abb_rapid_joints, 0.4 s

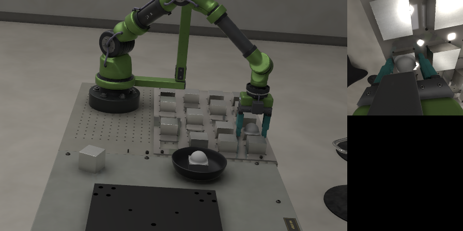R joints -54 43 15 89 -29 57 59, 207 433 17, 0 0 -100, -1 -100 0, 68. Camera 1815 90 733, -92 6 -39, 3 100 8
MoveAbsJ [-54.2,43.5,14.6,89.1,-28.6,57.4,58.7], vmax, fine, tool0;
g_MoveTo 68.4;

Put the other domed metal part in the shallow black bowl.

g_MoveTo 28.4;
